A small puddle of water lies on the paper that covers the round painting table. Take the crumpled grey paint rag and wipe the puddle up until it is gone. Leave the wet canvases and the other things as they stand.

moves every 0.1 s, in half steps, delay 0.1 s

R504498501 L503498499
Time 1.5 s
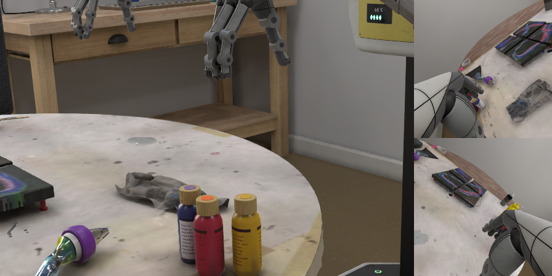C515 R444534615501600500422500437104t509490633i525612635m507613635r489613631e495505711 L512534480500600501578499562104t509510633i525388635m506387635r489387631e601533471

L495500502r500501500e496492499
L484504509e493478495
L472508513500498500500t500497501i500502501m500501500e485478499
R503498499 L465512515t500499500i500501500
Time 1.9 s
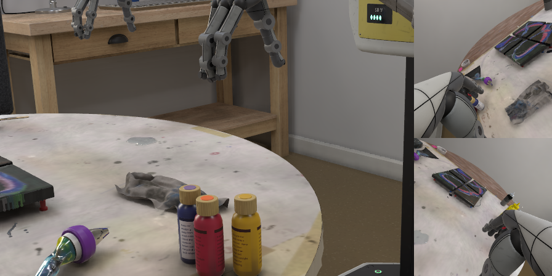C515 R444534615501600500422500437104t509490633i525612635m507613635r489613631e495505711 L509535482501600500578499563104t509510633i525388635m506387635r489388631e600531470

L458518516499498502500t500498501i500501500r500501500
L453524519499498502500i500498499
L451526518t500498500r500501500
L449528522499498502500t500501500
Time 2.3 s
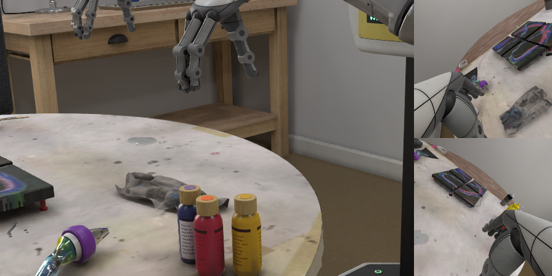C515 R444535615501600500422500437104t509490633i525612635m507613635r489613631e495505711 L500539485501600500577499564101t509508634i525393636m506388635r489388631e594530473

L449534523499496502500t500501500i500496499r500501500
L452540520t500496501i500498499m500502500r500502500
L455548517501498503500t500498500i500497499
L461552513499498502500t500499500i500498499m500500501
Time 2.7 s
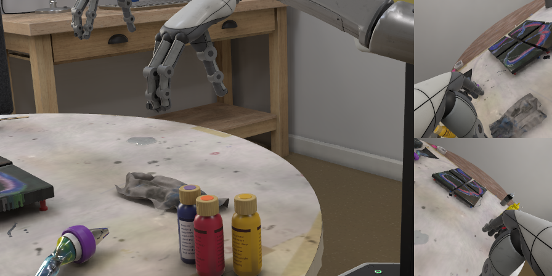C515 R444535615501600500422500437104t509490633i525612635m507613635r489613631e495505711 L489547489501600500576499565100t509506634i524391636m506389635r489390631e586532479

L469558510499496502500t500493502i500502501m500502501
L476560506t500502500i500502500m500502500r500501500e491522518
L485558505t500501499
L492552505499498502500t499498500i500504501m500499500r500501500
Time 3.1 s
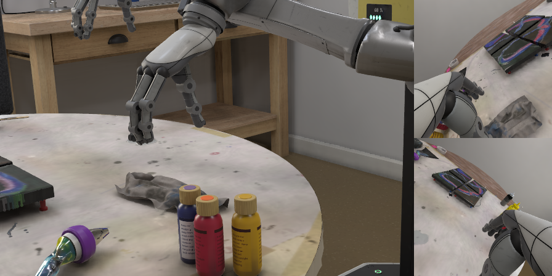C515 R444535615501600500422500437104t509490633i525612635m507613635r489613631e495505711 L482559491501600500574499567096t510504635i524393637m506391636r489391631e582537484

L497544503t500502499i501494498m500500499r500501500
L501536503t500501499i501496498m500501499
L504524501t500502499m500502500
hold
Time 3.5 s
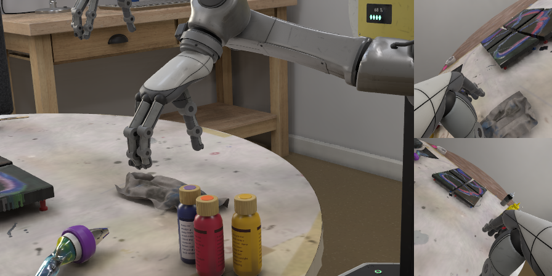C515 R444535615501600500422500437104t509490633i525612635m507613635r489613631e495505711 L481568492500600500574500567095t510505634i525396637m506392635r489392631e583541486

L502500501i500496498
hold
Lt500497501i500493498
Lt500486502i500498500m500503500
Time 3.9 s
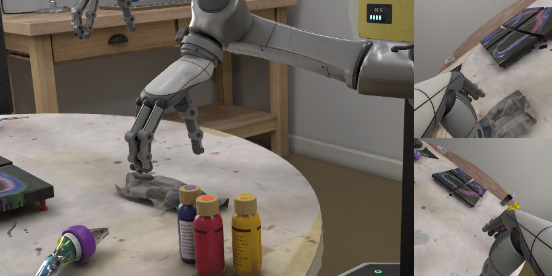C515 R444535615501600500422500437104t509490633i525612635m507613635r489613631e495505711 L481569492500600500574500567094t510505634i524397637m506393636r489392631e583542486

Lt500501500i500493498m500500499
L504496500i500498499m500499500
Lt499505499i500497499m500499500
L504496500t500503499i500501499m500499500
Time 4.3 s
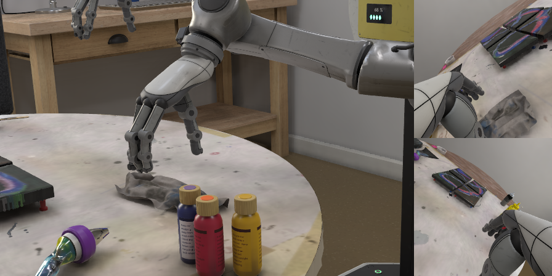C515 R444535615501600500422500437104t509490633i525612635m507613635r489613631e495505711 L481569492500600500574500567095t510504634i524392636m506393635r489392631e583542486

hold
hold
L503504499
L503512499
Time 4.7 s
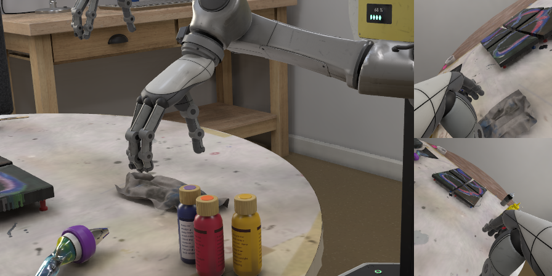C515 R444535615501600500422500437104t509490633i525612635m507613635r489613631e495505711 L481569492500600500574500567097t509505633i525393635m506392635r489392631e583542486

L502520501
L502526501
L503530499500498500500
L503532499
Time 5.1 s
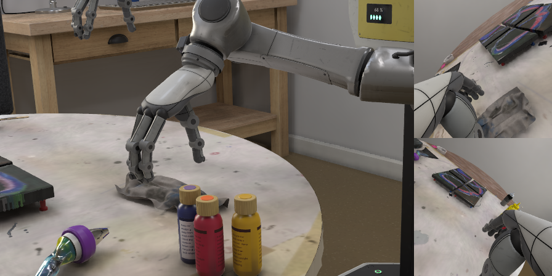C515 R444535615501600500422500437104t509490633i525612635m507613635r489613631e495505711 L481574492500600500574500568097t509505633i525393635m506392635r489392631e584544487

L502530501
L503530499
L503524499
L502518501
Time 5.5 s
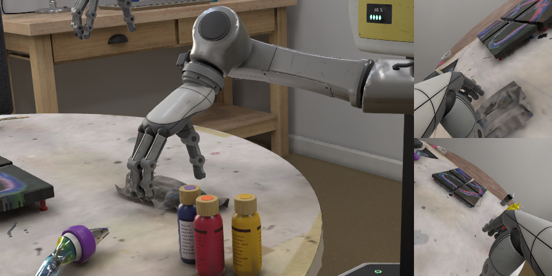C515 R444535615501600500422500437104t509490633i525612635m507613635r489613631e495505711 L481580492500600500573500568097t509505633i525393635m506392635r489392631e585547488

L502508501
hold
hold
Lt500497500i500503500m500502500r500502500
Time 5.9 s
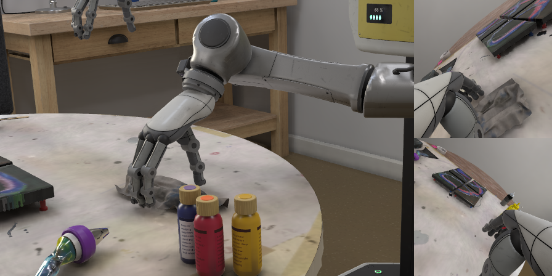C515 R444535615501600500422500437104t509490633i525612635m507613635r489613631e495505711 L481582492500600500573500568097t509505633i525393635m506392635r489392631e585549489

Lt501494500i500507500m500505500r500505500
Lt501494500m500505500r500505500
Lt501494500i500506500m500505500r500505500
Lt501494500i500507500m500505500r500505500
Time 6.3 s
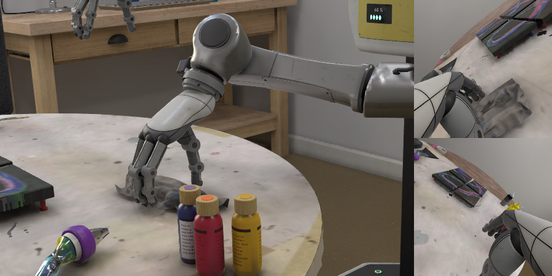C515 R444535615501600500422500437104t509490633i525612635m507613635r489613631e495505711 L481582492500600500573500568085t510499634i524399635m506397635r489397631e585549489

Lt501494500i500507500m500505500r500505500
Lt501494500i500506500m500505500r500505500
Lt501494500i500506500m500505500r500505500
Lt501495500i500506500m500505500r500505500
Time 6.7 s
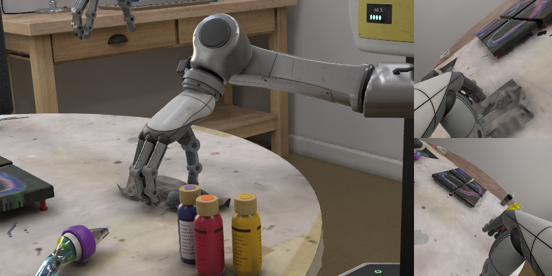C515 R444535615501600500422500437104t509490633i525612635m507613635r489613631e495505711 L481582492500600500573500568071t512492633i524407635m506403635r489403631e585549489

Lt501495500i500506500m500505500r500505500
Lt501495500i500505500m500505500r500505500
Li500505500m500505500r500505500
Lt501496500i500504500m500505500r500505500
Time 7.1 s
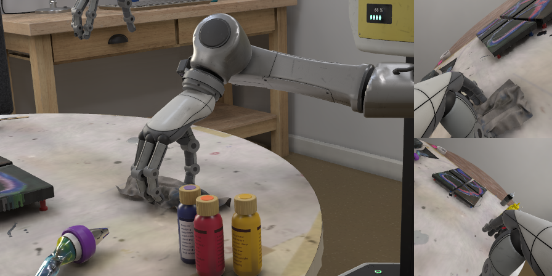C515 R444535615501600500422500437104t509490633i525612635m507613635r489613631e495505711 L481582492500600500573500568058t513486633i524415635m506410635r489410631e585549489

Lt501496500i500504500m500505500r500505500
Li500504500m500505500r500505500
Lt500497500i500504500m500505500r500505500
Lt500497500i500504500m500505500r500505500
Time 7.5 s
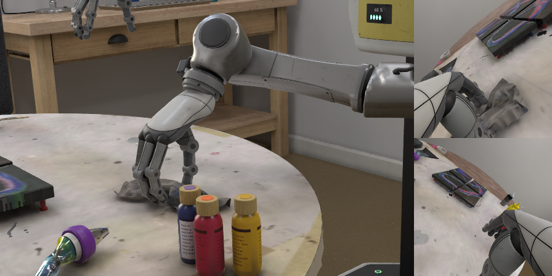C515 R444535615501600500422500437104t509490633i525612635m507613635r489613631e495505711 L481582492500600500573500568048t513482633i524420635m506416635r489416631e585549489

Lt500497500i500504500m500505500r500505500
Lt500497500i501504500m500505500r500505500
Lt500497500i501504500m500505500r500505500
Lt500497500i500504500m500505500r500505500
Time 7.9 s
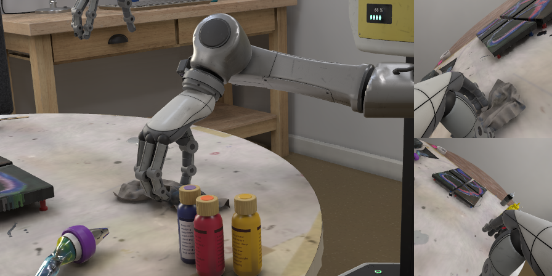C515 R444535615501600500422500437104t509490633i525612635m507613635r489613631e495505711 L481582492500600500573500568039t514479634i525425635m506422635r489422631e585549489

Lt500497500i500504500m500505500r500505500
Lt500497500i500504500m500505500r500505500
Lt500497500i500504500m500505500r500505500
Lt500497500i500504500m500505500r500505500
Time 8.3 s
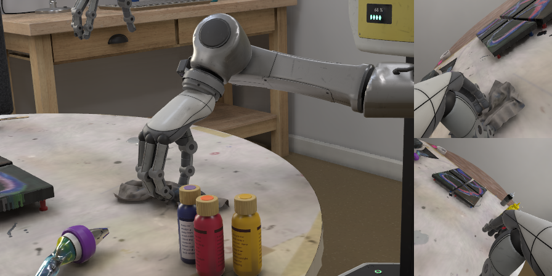C515 R444535615501600500422500437104t509490633i525612635m507613635r489613631e495505711 L481582492500600500573500568030t514475634i525430635m506429635r489428631e585549489

Lt501497500i500504500m500505500r500505500
Lt501496500i500504500m500505500r500505500
Li500504500m500505500r500505500
Lt501496500i500504500m500505500r500505500
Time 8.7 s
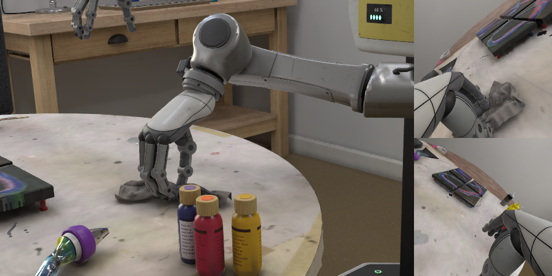C515 R444535615501600500422500437104t509490633i525612635m507613635r489613631e495505711 L481582492500600500573500568021t515471634i525435635m506435635r489435631e585549489

Lt501496500i500504500m500505500r500505500
Lt501496501i500504500m500505500r500505500
Lt501496501i500505500m500505500r500505500
Lt501496500i500505500m500505500r500505500
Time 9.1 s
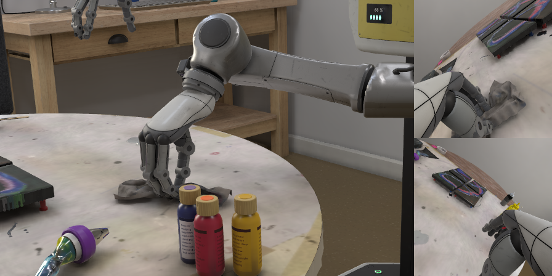C515 R444535615501600500422500437104t509490633i525612635m507613635r489613631e495505711 L481582492500600500573500568011t516467634i525440635m506441635r489441631e585549489

Lt501494500i500505500m500505500r500505500
Lt501494500i500505500m500505500r500505500
Lt501494500i500505499m500504500
Lt501494500i499505499
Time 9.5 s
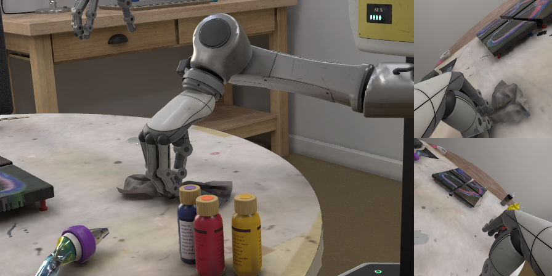C515 R444535615501600500422500437104t509490633i525612635m507613635r489613631e495505711 L481582492500600500573500568000t516462635i526445636m506447636r489447632e585549489

Lt501492499
Lt501493499
Lt502487496i498506498m500505497
Lt503477491i497512495m500508495
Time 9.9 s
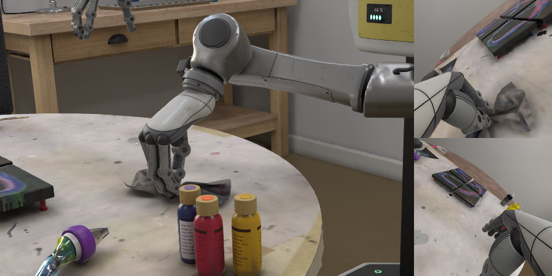C515 R444535615501600500422500437104t509490633i525612635m507613635r489613631e495505711 L481582492500600500573500568000t517461636i525446636m506446637r489448631e585549489

Lt504470487i496516493m499510494
Lt504470487
Lt503471488
Lt503472488i492513494
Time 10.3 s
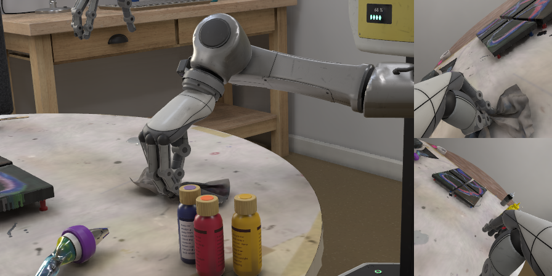C515 R444535615501600500422500437104t509490633i525612635m507613635r489613631e495505711 L481582492500600500573500568000t517458635i529448635m505446636r489448631e585549489

Lt503472488
Lt503473489
Lt503473488i498518492
Lt503473488i499519492
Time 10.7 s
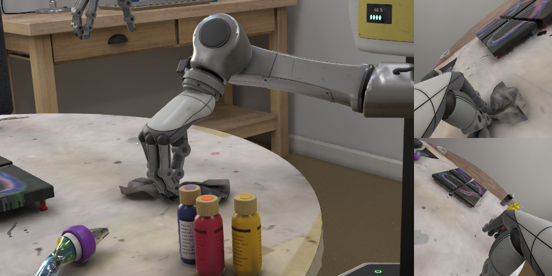C515 R444535615501600500422500437104t509490633i525612635m507613635r489613631e495505711 L481582492500600500573500568000t517458635i521443636m505447636r489448631e585549489

Lt503473488
Lt503473488
Lt503473488
Lt503473488
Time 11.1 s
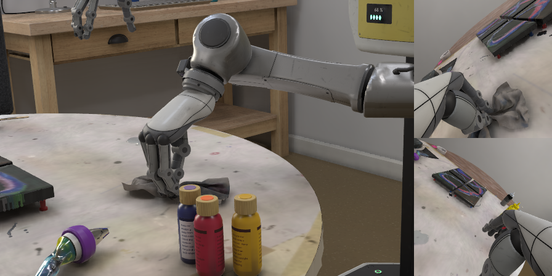C515 R444535615501600500422500437104t509490633i525612635m507613635r489613631e495505711 L481582492500600500573500568000t517458635i526445636m505447636r489448631e585549489

Lt503473488
Lt503473488
L504492501t503473488
L504482501500502500500t503473488e496486492
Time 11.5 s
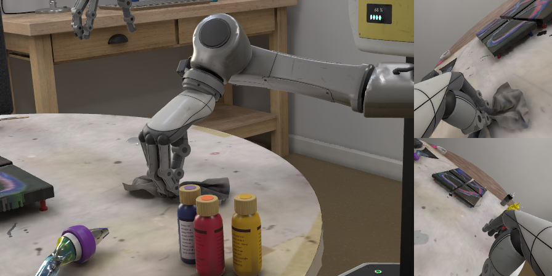C515 R444535615501600500422500437104t509490633i525612635m507613635r489613631e495505711 L481582492500600500573500568000t517458635i527445636m505447636r489448631e585549489

L504472501t503473488
L503466503500504500500t503473488
R502496501 L502460505t503473488
L500456506502504501500t503473488
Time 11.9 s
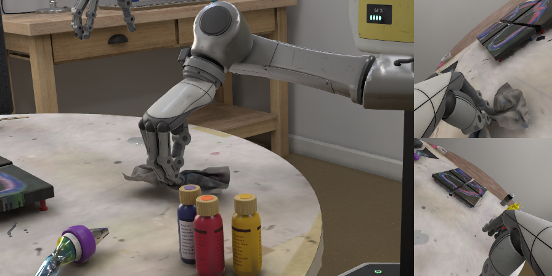C515 R444535615501600500422500437104t509490633i525612635m507613635r489613631e495505711 L481577492500600500575500567000t517458635i527445636m505447636r489448631e585546487

L500454511t503473488
L501454513500504500500t503473488
L499458519t503473488
L495460524500504500500t503473488
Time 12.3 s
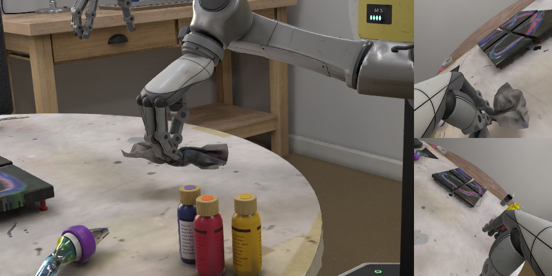C515 R444534615501600500422500437104t509490633i525612635m507613635r489613631e495505711 L481568495500600500576500565000t517458635i527445636m505447636r489448631e583542486

L493468530t503473488
L495476530500504500500t503473488
L498482529t503473488
L499486525t503473488
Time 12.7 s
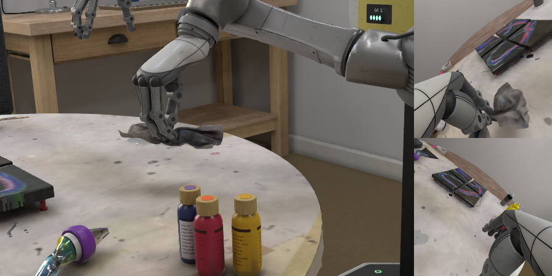C515 R444534615501600500422500437104t509490633i525612635m507613635r489613631e495505711 L479562501500600500578500563000t517458634i527445636m505447636r489448631e579540488

L500492517t503473488
Lt503473488
L502498501t503473488
Lt503473488
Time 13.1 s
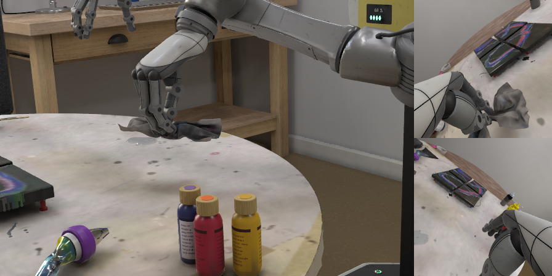C515 R444534615501600500422500437104t509490633i525612635m507613635r489613631e495505711 L479561503500600500578500563000t517458634i527445636m505447636r489448631e578539489

Lt503473488
L500498511500502500500t503473488
L497500525500504500500t503473488
L492500538500506500500t503473488e484494513
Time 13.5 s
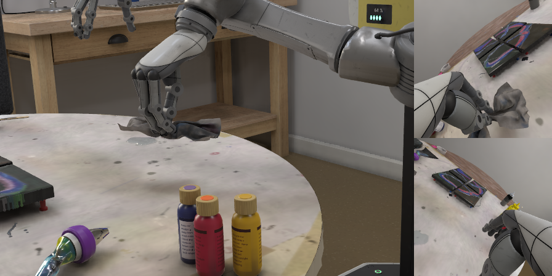C515 R444534615501600500422500437104t509490633i525612635m507613635r489613631e495505711 L479561505500600500578500562000t517458634i527445636m505447636r489448631e577539489

L490500545500508500500t503473488
L485498552500510500500t503473488
L482498559500510500500t503473488
L479498563500510500500t503473488
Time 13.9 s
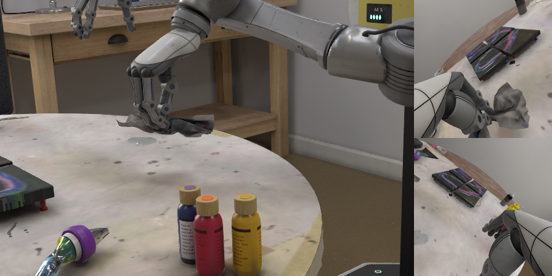C515 R444534615501600500422500437104t509490633i525612635m507613635r489613631e495505711 L476561515500600500582500557000t517458634i527445636m505447636r489448631e574539493

L479502567502510501500t503473488
L478502571501512503500t503473488
L475498572499512502500t503473488
L473498573500512500500t503473488e464484540
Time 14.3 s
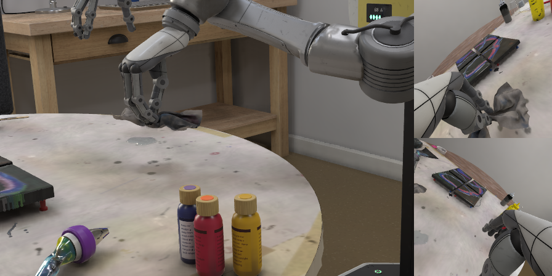C515 R444534615501600500422500437104t509490633i525612635m507613635r489613631e495505711 L470562529500600500586500551000t517458634i527445636m505447636r489448631e568539500

L470500574500514500500t503473488
L469500576502514501500t503473488
L469500578501512503500t503473488
L469506576499512502500t503473488
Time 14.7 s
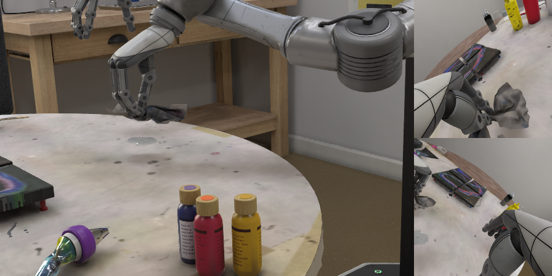C515 R444534615501600500422500437104t509490633i525612635m507613635r489613631e495505711 L464562544501600501590499543000t517458634i527445636m505447636r489448631e561536509

L472514570499512502500t503473488
L474518565502512501500t503473488
L476520559501510503500t503473488e479486539
L479524552499510502500t503473488e478474530
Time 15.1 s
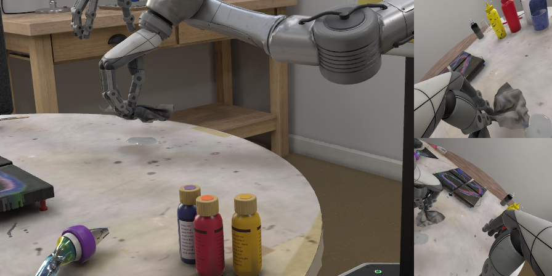C515 R444534615501600500422500437104t509490633i525612635m507613635r489613631e495505711 L457565559501600501594499535000t517458634i527445636m505447636r489448631e555535520

L482528542499508502500t503473488e481472523
L487530529502506501500t503473488e488478515
L494530517502506501500t503473488e492482505
L498522506t503473488e495488502
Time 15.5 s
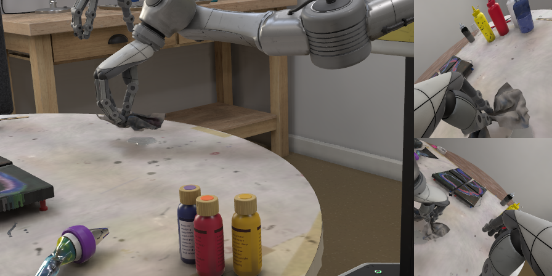C515 R444534615501600500422500437104t509490633i525612635m507613635r489613631e495505711 L453572567501600500595499530000t517458634i527445636m505447636r489448631e551530525

Lt503473488
Lt503473488
Lt503473488
Lt503473488
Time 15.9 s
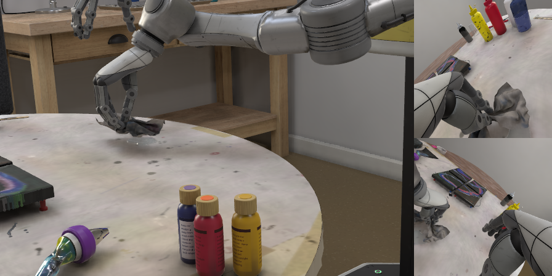C515 R444534615501600500422500437104t509490633i525612635m507613635r489613631e495505711 L453574567501600500596499529000t517458634i527445636m505447636r489448631e551528524

L504504501t503473488
L505512504t503473488e497494503
L504520508t503473488e497488503
L503522510t503473488e494484504
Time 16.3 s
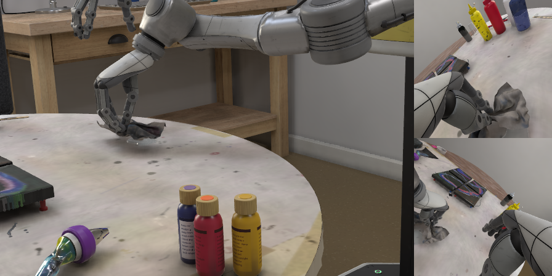C515 R444534615501600500422500437104t509490633i525612635m507613635r489613631e495505711 L453576568501600500596499529000t517458634i527445636m505447636r489448631e551528524

L503522514t503473488e493482508
L505522515t503473488e493480508
L505518515t503473488e491482512
L504514512t503473488e493488512
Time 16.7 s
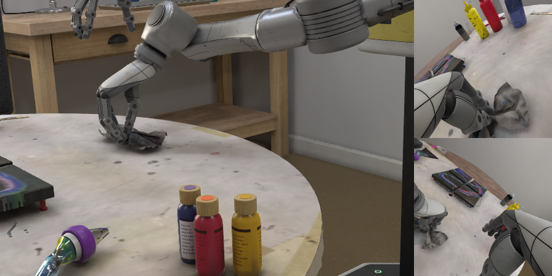C515 R444534615501600500422500437104t509490633i525612635m507613635r489613631e495505711 L453581571501600500596499529000t517458634i527445636m505447636r489448631e550524525

L503506510t503473488
Lt503473488
L504498501t503473488
Lt503473488
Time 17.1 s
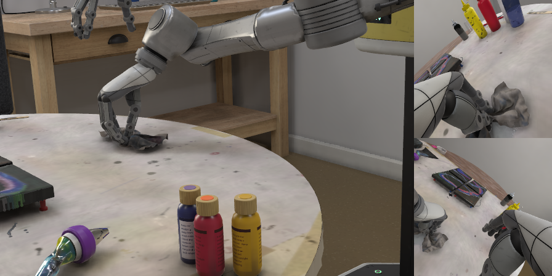C515 R444534615501600500422500437104t509490633i525612635m507613635r489613631e495505711 L453583572501600500596499529000t517458634i527445636m505447636r489448631e549523526

Lt503473488
Lt503473488
L507498505t503473488
L512498513t503473488e496488505
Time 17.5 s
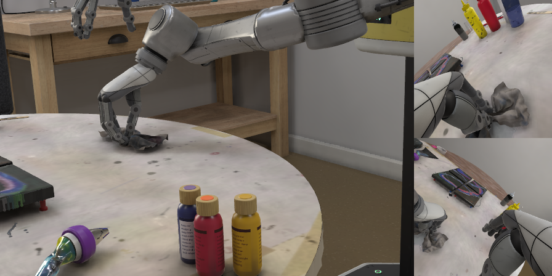C515 R444534615501600500422500437104t509490633i525612635m507613635r489613631e495505711 L453583572501600500596499529000t517458634i527445636m505447636r489448631e549523526

L516496521t503473488e493482508
L515496523t503473488e492480510
L518498522t503473488e495486507
L518496520t503473488e496484505
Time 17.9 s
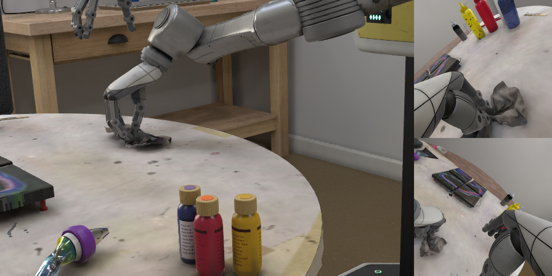C515 R444534615501600500422500437104t509490633i525612635m507613635r489613631e495505711 L456583577500600500596500529000t517458634i527445636m505447636r489448631e548520526

L519496518t503473488e496486505
L520498516t503473488e497484503
L523498513t503473488e498488499
L526496512t503473488e502494494
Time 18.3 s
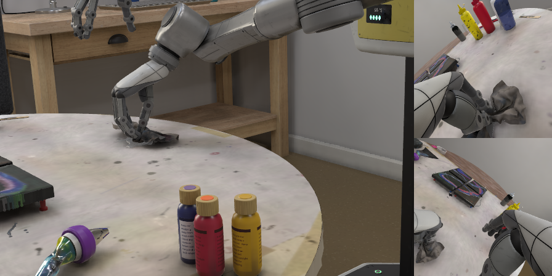C515 R444535615501600500422500437104t509490633i525612635m507613635r489613631e495505711 L459583580500600500596500529000t517458634i527445636m505447636r489448631e548516526

L528496511t503473488e502500494
L528498511t503473488e501502496
L529500509t503473488
L528500504t503473488
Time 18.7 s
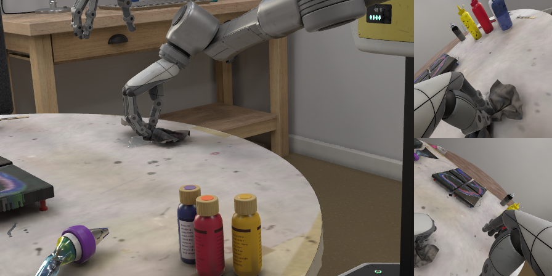C515 R444534615501600500422500437104t509490633i525612635m507613635r489613631e495505711 L465583582500600500596500529000t517458634i527445636m505447636r489448631e548516524

L528498500t503473488
L526498495t503473488
L520498486t503473488
L514500480t503473488
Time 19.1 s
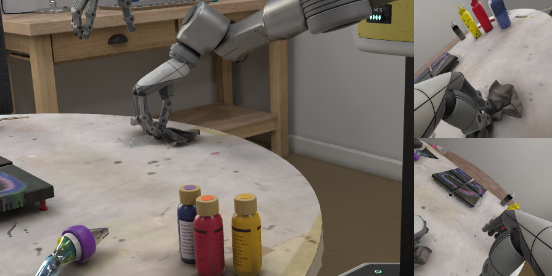C515 R444534615501600500422500437104t509490633i525612635m507613635r489613631e495505711 L470583582500600500596500529000t517458634i527445636m505447636r489448631e549516521

L507498477t503473488
L498498476t503473488
L494498476t503473488
L491498478t503473488
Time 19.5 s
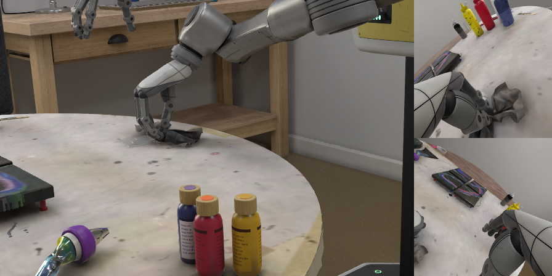C515 R444534615501600500422500437104t509490633i525612635m507613635r489613631e495505711 L470583577500600500596499529000t517458634i527445636m505447636r489448631e551516517

L487498478t503473488
L484496481t503473488e500494500
L482496485t503473488e495492507
L481494487t503473488
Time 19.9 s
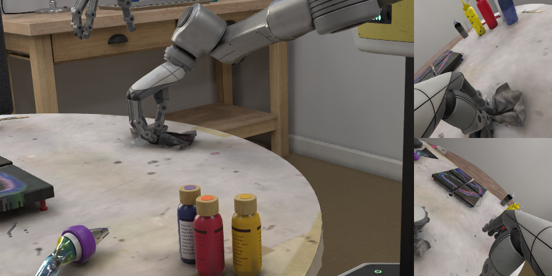C515 R444534615501600500422500437104t509490633i525612635m507613635r489613631e495505711 L467583573501600500596499529000t517458634i527445636m505447636r489448631e551516516

L481496489t503473488
L481496489t503473488
L483498489t503473488
L483498489t503473488
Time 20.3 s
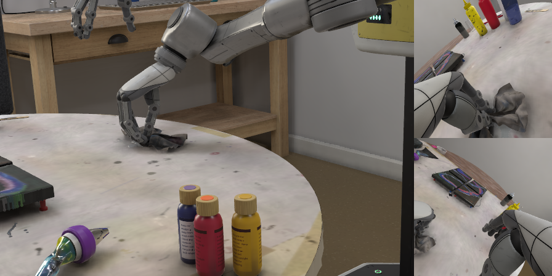C515 R444534615501600500422500437104t509490633i525612635m507613635r489613631e495505711 L462582571501600500596499529000t517458634i527445636m505447636r489448631e551515517

L480500490t503473488
L480498490t503473488
L478498490t503473488
L479496488t503473488
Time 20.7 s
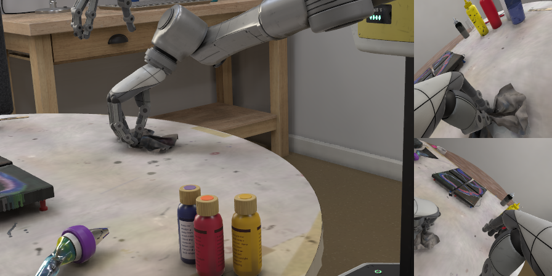C515 R444534615501600500422500437104t509490633i525612635m507613635r489613631e495505711 L458583569501600500596499529000t517458634i527445636m505447636r489448631e550515519

L481498489t503473488
L482498491t503473488
L488498493t503473488
Lt503473488
